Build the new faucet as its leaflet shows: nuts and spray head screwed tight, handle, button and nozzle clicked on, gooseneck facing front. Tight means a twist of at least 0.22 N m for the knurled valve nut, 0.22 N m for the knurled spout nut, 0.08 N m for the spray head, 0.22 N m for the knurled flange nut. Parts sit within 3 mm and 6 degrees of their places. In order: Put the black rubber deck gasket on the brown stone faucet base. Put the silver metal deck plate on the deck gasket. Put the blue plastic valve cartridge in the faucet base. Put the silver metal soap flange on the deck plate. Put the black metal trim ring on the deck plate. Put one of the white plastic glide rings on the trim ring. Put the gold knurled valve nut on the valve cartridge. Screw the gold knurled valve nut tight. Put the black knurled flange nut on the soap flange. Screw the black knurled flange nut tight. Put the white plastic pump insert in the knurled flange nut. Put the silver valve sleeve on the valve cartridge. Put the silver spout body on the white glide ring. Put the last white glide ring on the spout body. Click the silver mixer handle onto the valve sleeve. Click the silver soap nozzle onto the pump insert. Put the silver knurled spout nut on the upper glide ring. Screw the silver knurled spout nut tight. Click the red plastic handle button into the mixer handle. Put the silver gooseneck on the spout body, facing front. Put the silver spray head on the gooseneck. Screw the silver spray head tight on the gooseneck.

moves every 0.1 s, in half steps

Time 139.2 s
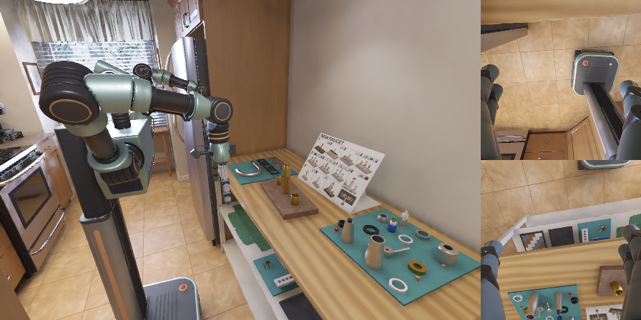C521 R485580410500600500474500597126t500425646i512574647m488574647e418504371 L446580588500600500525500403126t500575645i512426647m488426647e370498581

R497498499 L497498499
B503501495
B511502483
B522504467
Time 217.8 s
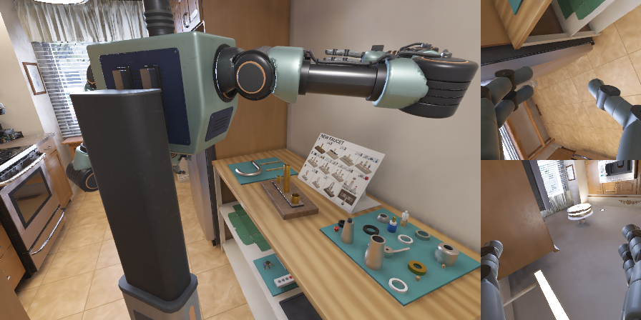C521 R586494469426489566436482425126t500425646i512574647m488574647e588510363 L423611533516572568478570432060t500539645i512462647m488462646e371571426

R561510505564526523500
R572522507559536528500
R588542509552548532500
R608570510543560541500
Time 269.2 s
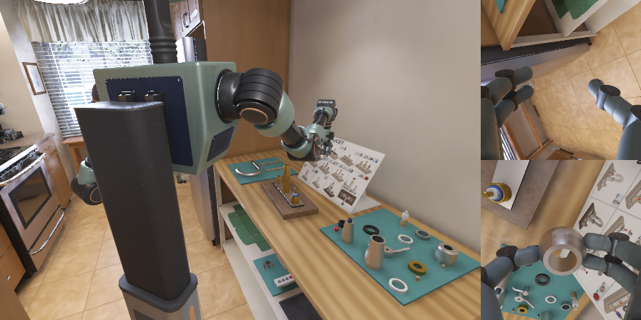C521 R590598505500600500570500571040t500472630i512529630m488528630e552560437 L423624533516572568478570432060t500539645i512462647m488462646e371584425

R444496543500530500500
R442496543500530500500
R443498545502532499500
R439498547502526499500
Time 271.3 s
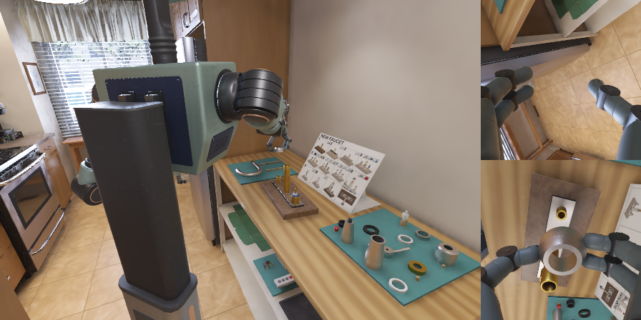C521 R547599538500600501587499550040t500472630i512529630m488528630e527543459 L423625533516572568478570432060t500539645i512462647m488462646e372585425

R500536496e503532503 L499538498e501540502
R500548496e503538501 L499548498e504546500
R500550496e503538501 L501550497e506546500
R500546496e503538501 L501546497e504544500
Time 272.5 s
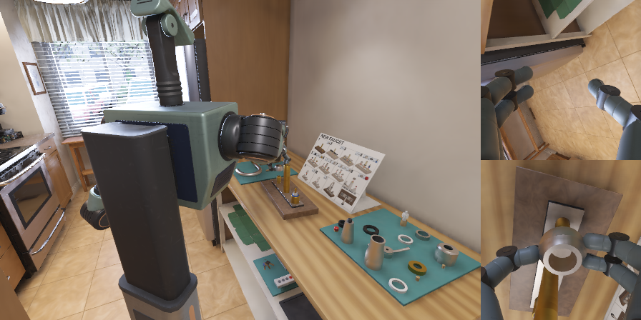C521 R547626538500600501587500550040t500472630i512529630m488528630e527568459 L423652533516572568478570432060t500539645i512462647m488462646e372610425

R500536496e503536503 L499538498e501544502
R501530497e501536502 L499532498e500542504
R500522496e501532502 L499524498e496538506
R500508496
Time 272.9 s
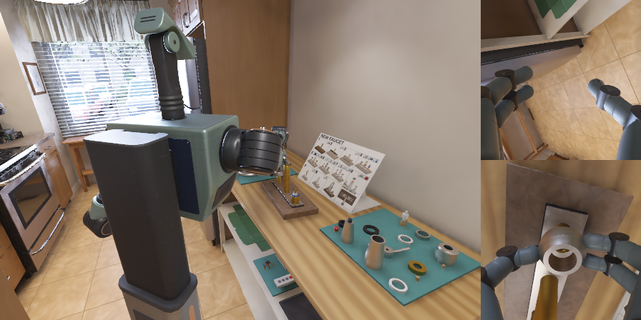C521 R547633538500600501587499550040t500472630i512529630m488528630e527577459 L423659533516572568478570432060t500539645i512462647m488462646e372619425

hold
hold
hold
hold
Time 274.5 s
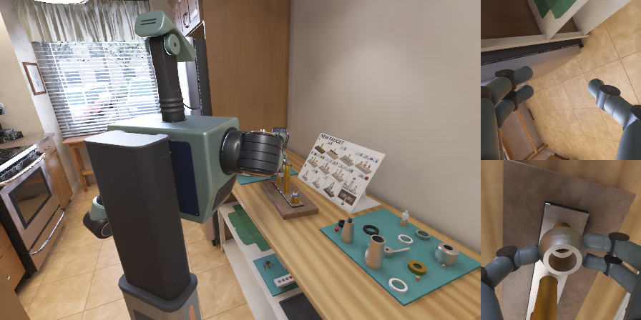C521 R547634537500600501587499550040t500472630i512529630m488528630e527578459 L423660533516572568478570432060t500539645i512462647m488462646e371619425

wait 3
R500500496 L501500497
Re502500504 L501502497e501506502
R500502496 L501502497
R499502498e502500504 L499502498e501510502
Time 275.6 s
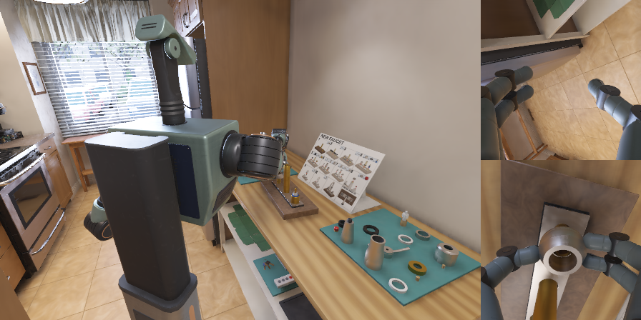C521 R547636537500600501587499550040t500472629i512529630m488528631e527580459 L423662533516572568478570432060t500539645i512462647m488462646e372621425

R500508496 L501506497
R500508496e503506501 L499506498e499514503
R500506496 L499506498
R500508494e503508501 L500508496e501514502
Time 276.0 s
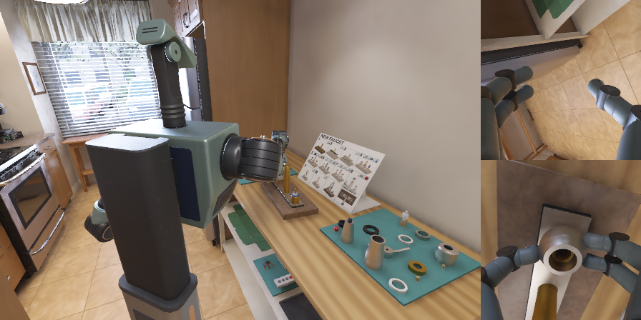C521 R547638537500600501587499550040t500472629i512529630m488528631e527582459 L423663533516572568478570432060t500539645i512462647m488462646e371623425

R500506496 L501508497
R500508496e503508501 L501510497e502514504
R502506495 L499508498
R500508496e503510501 L499508498e501516502
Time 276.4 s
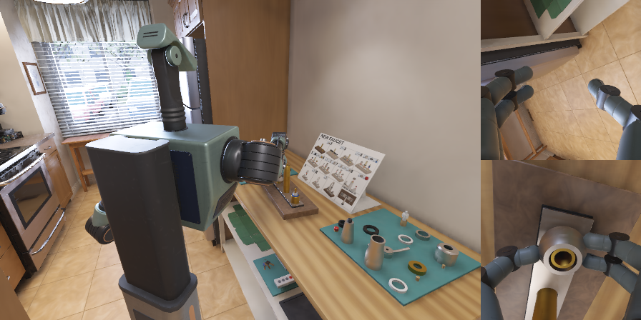C521 R547640537500600501587499550040t500472629i512529631m488528631e527584459 L423666533516572568478570432060t500539645i512462647m488462646e371625425

R500496496e501496502 L501498497e503502501
hold
hold
hold
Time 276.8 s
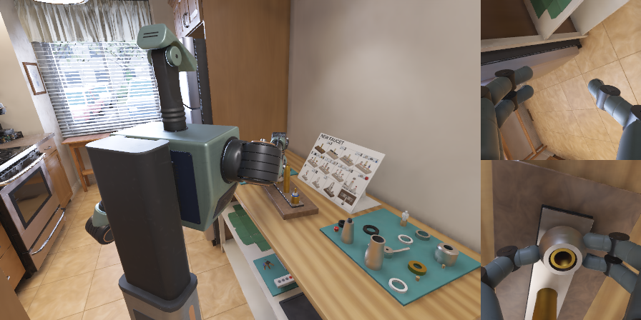C521 R547640537500600501587499550040t500472629i512529631m488528631e527584459 L423666533516572568478570432060t500539645i512462647m488462646e372625425

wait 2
R500498496
L499498498
R500500496 L499500498
R500502496e501502502 L499504498e502508504
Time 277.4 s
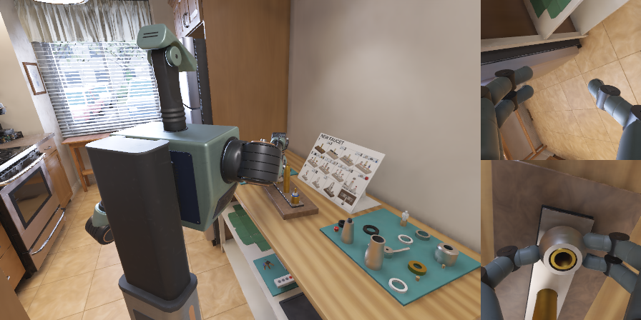C521 R547641537500600501587499550040t500472629i512529631m488528631e527584459 L423667533516572568478570432060t500539645i512462647m488462646e372625425

R500504496 L501504497
R500506496e501506502 L501504497e501512502
R500506496 L501506497
R500506496e501506502 L501508497e501512502
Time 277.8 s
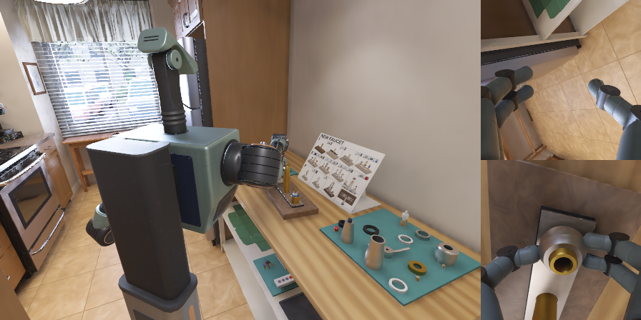C521 R547642537500600501587499550040t500472629i512529631m488528631e527586459 L423668533516572568478570432060t500539645i512462647m488462646e372627425

R500506496 L499506498
R500506496e501508502 L499506498e502512504
R500506496 L501506497
R500506496e501508502 L501508497e501514502
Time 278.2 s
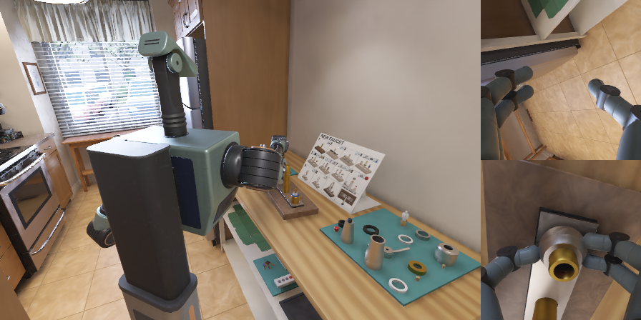C521 R547644537500600501587499550040t500472629i512529631m488528631e527588459 L423670533516572568478570432060t500539645i512462647m488462646e372629425

R500504496 L501504497
R500502496 L499504498
R500502496
hold
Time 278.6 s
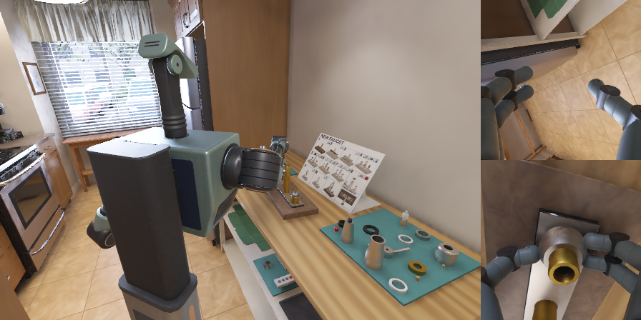C521 R547645537500600501587499550040t500472629i512529631m488528631e527589459 L423671533516572568478570432060t500539645i512462647m488462646e372630425

L501498497
hold
hold
R501498497
Rt500509497i500491496m500492497
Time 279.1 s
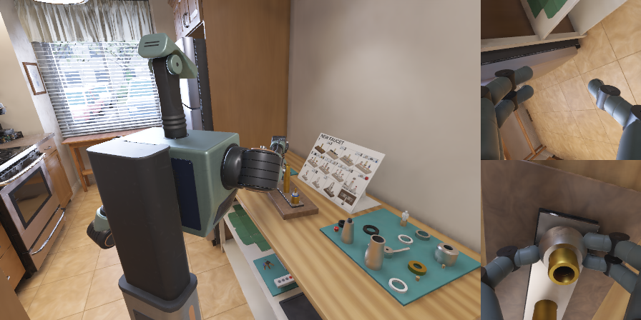C521 R547645537500600501587499550040t500472629i512529631m488528631e527588459 L423671533516572568478570432060t500539645i512462647m488462646e372630425

hold
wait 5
Rt500507498i500493498m500494498
Rt500503499i500497499m500498499
Rt500499500i500501500m500501500
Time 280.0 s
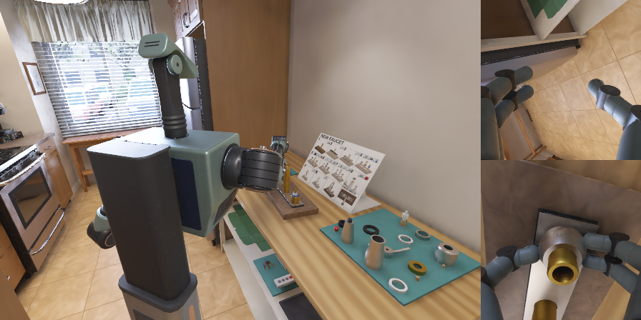C521 R547645537500600501587499550040t500472630i512529630m488528630e527588459 L423671533516572568478570432060t500539645i512462647m488462646e372630425

Rt500498500i500502500m500502500
Rt500497500i500503501m500503500
Rt500496502i500504503m500504502
Rt500494504i500505505m500505504
Ri500506506
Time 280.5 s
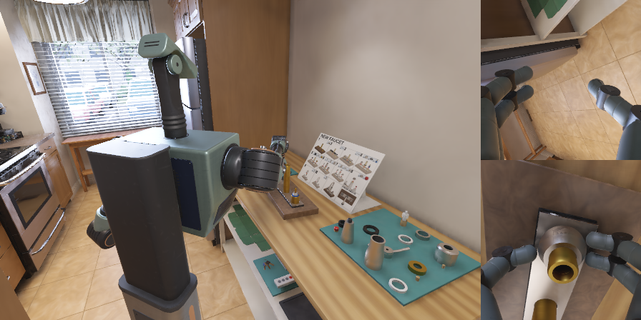C521 R547644537500600501587499550050t500466632i512533633m488533633e527588459 L423671533516572568478570432060t500539645i512462647m488462646e372630425

Rt500496503i500506506m500503503
hold
Ri500506504
Ri500507504
hold
Rt500501500i500508503
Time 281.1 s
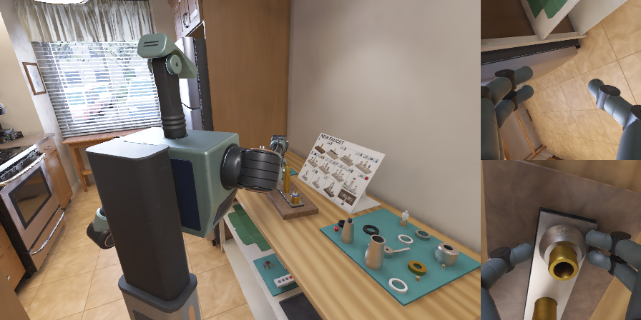C521 R547644537501600502587498550054t500464634i512533636m488535635e527588459 L423671533516572568478570432060t500539645i512462647m488462646e372630425

Ri500509503
hold
R500502496i500510503 L502494499
R500492496e503480501 L502484499e501486502
R503478497i500509502e503464503 L502470499e500470500
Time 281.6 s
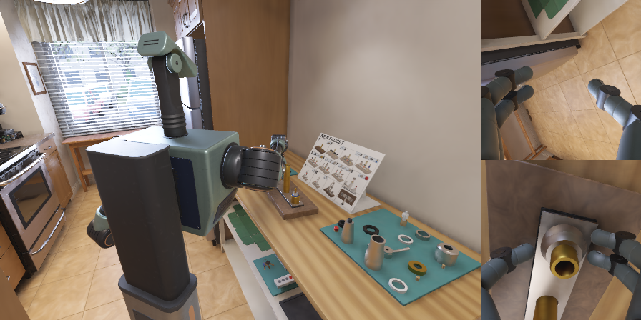C521 R547643537501600501587499550057t500464634i512541638m488535635e527588459 L423669533516572568478570432060t500539645i512462647m488462646e372629425

R503462497e503452503 L499460498e500458500
R500448496i500495497e503452501 L498450496e499456503
R498440494i500493497e501450502 L498440496e498456505
R498446496i500493497e501450502 L501446497e500456504
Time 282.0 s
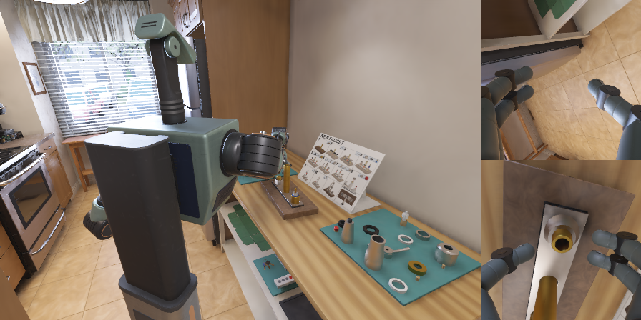C521 R547634537500600501587499550056t500464634i512539636m488535635e527579459 L423660533516572568478570432060t500539645i512462647m488462646e371620425

R501454497e503452501 L501456497e503458501
R501458497e503452501 L502458499e503458501
R501456497e501452502 L499454498e501458502
R500456496e501454502 L499456498e501458502
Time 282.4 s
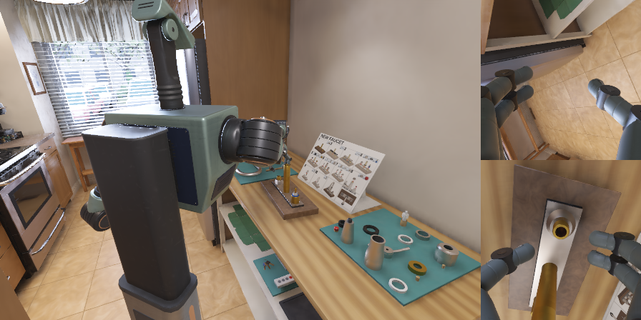C521 R547623537500600501587499550054t500465634i512536635m488535635e527569459 L423650533516572568478570432060t500539645i512462647m488462646e371611426

R500456496e501454502 L498458496e503460501
R498454496e501454502 L501456497e503460501
R500456496e501452502 L501456497e503458501
R500454496e501452502 L501452497e503456503
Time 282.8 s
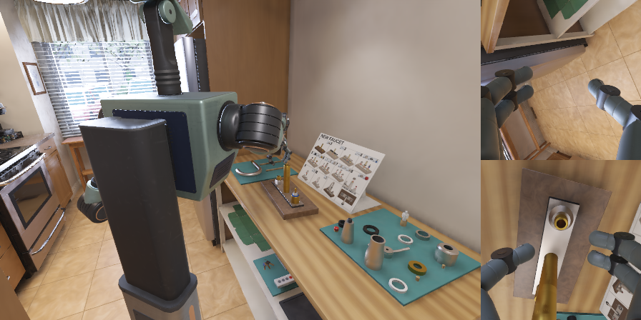C521 R547614537500600501587499550054t500465634i512536635m488535635e527561459 L423641533516572568478570432060t500539645i512462647m488462646e371602425

R500456496e503452501 L499454498e503458501
R501454497e501452502 L499454498e502458504
R498456496e501452502 L499456498e502458504
R500456496e501452502 L501456497e503458501
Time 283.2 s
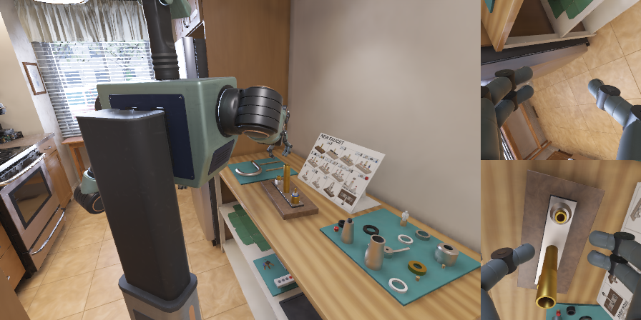C521 R547605537500600501587499550054t500464634i512536635m488535635e527552459 L423632533516572568478570432060t500539645i512462647m488462646e371593426

R500454496e501452502 L501456497e503458501
R500458496e503452501 L501460497e504460500
R500468496e503454501 L501468497e506460500
R500480496 L499480498
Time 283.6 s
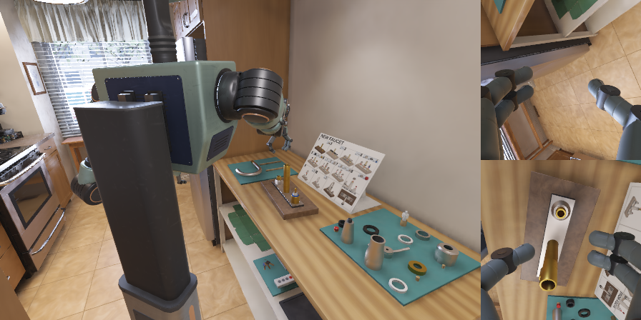C521 R547598537500600501587499550054t500464634i512536635m488535635e527543459 L423625533516572568478570432060t500539645i512462647m488462646e372584425

L499490498
hold
R499496498
hold
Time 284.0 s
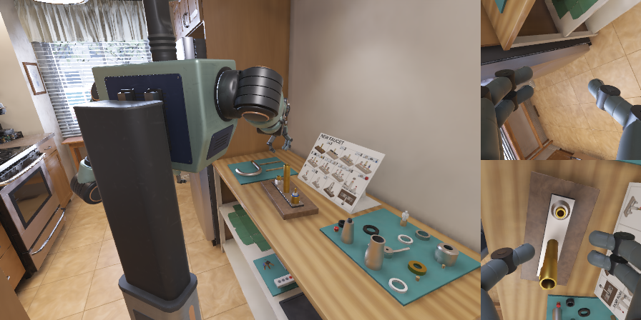C521 R547598537500600501587499550054t500464634i512536635m488535635e527542459 L423624533516572568478570432060t500539645i512462647m488462646e371583425

hold
Rt500499500
Rt500492505i500506505m500506505
Rt500479511i500520511m500520511 L501498497
Rt500468511i500532511m500532511
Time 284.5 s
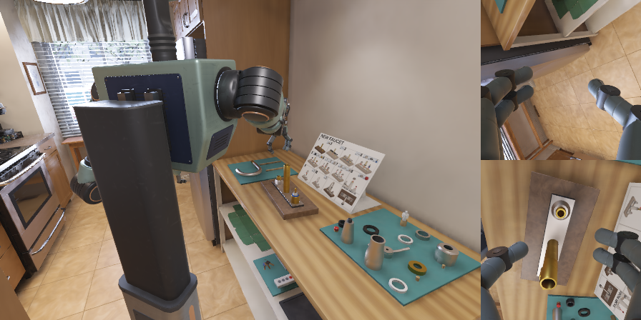C521 R547598537500600501587499550080t500451642i512548643m488548643e527542459 L423624533516572568478570432060t500539645i512462647m488462646e372583425

Rt500470507i500530507m500530507
Ri500516502m500516502
Rt500491499i500508500m500508500
hold
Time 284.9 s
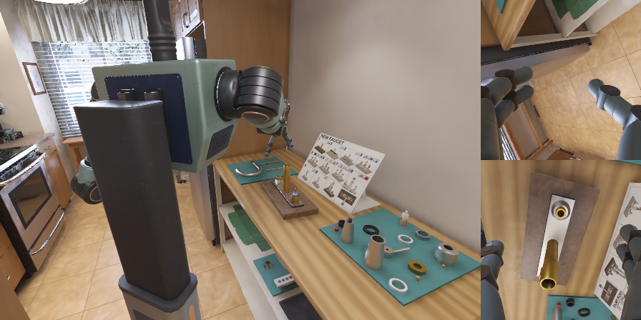C521 R547598537500600501587499550126t500426646i512572647m488572647e527542459 L423624533516572568478570432060t500539645i512462647m488462646e372583425

hold
R517498482500496500500t500501500i500499500m500499500
R536498466500494500500t500505502i500496501m500496501
R558500446500490500500t500504500i500497500m500497500
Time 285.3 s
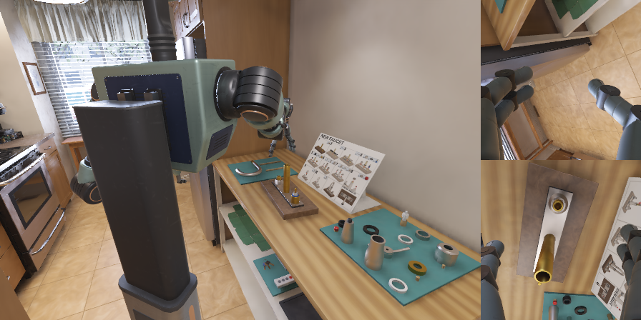C521 R552597533500600501585499552126t500428646i512571647m488571647e528546457 L423624533516572568478570432060t500539645i512462647m488462646e372583425

R571500436500488500500t500508500i500492500m500492500
R576502432498486501500t500508500i500494500m500495500
R576502432498486501500t500503501i500498501m500498501
R576500432498486501500t500499499i500500499m500500499
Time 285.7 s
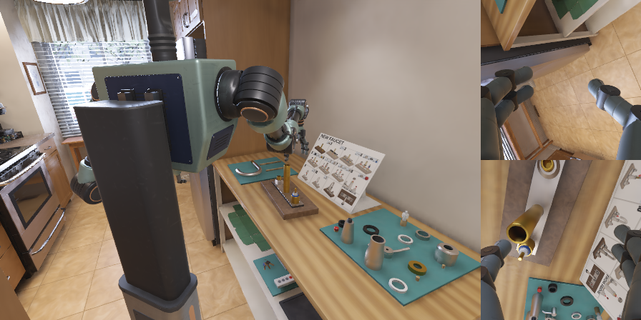C521 R565598521500600500580500560114t500435647i512565648m488566648e536556449 L423624533516572568478570432060t500539645i512462647m488462646e372583425

R575498430498488501500t500506499i500491499m500491499
R571498430498490501500t500509499i500491499m500491499
R568500424500492500500t500510499i500490499m500490499
R563504422t500507500i500496500m500491500
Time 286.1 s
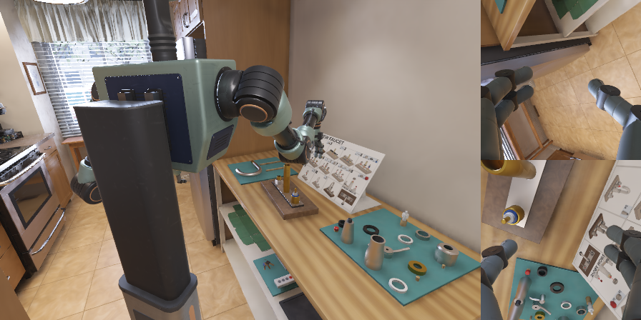C521 R582598505500600500575500566095t500443646i512556647m488556647e546562438 L423624533516572568478570432060t500539645i512462647m488462646e372583425

R560508421t500505500i500495500m500495500
R559508424498500501500t500505500i500495500m500495500
R560506421t500506500m500495500
R559506424t500506500i500495500
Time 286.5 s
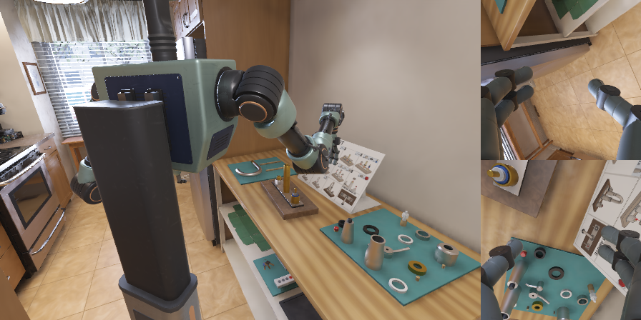C521 R595600489500600500575501566083t500450646i512551647m488549647e555566425 L423624533516572568478570432060t500539645i512462647m488462646e372583425

R560508419t500501500i500495500m500495500
R560508419t500501500i500495500m500496500
R559508417t500501500i500495500m500495500
R556512421t500503500i500496500
